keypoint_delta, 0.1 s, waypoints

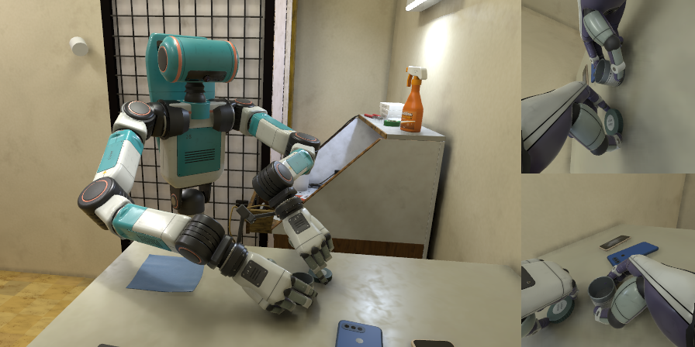R 87 405 621, 64 62 46, 58 0 -81, 41, tips 15 16 122, 24 73 123, 6 73 123, -8 31 75, -17 31 67. L 134 411 702, 46 88 12, -25 0 97, 24, tips 14 -15 122, 16 -76 123, 7 -32 74, -8 -28 68, -16 -30 59. Camera 426, 1 27 96, 100 -2 0

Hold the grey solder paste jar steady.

R502499502507501488490501512t501513498i499493499m500492498r500499496l502499496 L501500503503501486496501513t501486498i501513499m500500497r500500498l500499500
